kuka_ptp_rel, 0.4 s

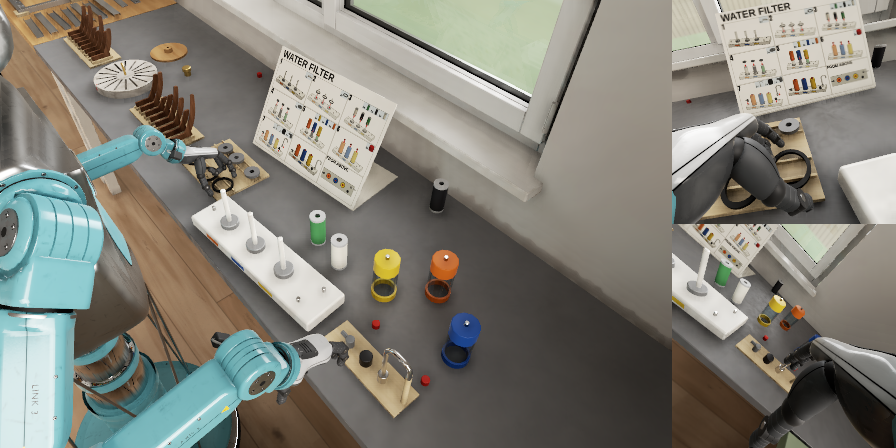R joints -42 35 40 133 51 -62 0, 273 -435 155, 0 0 -100, 100 0 0, 96, tips 15 -12 123, 21 106 124, 4 106 125. L joints 1 13 0 95 30 -47 21, 467 227 26, 13 -49 -86, -97 -26 0, 52, tips 16 -1 125, 16 -92 125, 6 -44 74. Torso joints 383. Base. Camera 60 -762 948, 44 53 -73, 77 -64 0

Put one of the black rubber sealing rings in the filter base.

L: GRIP(22.6)
L: SET_thumb({thumb_x -0.9, thumb_y -14.5, thumb_z 0.2})
L: SET_index({index_x -1.0, index_y 18.7, index_z 0.1})
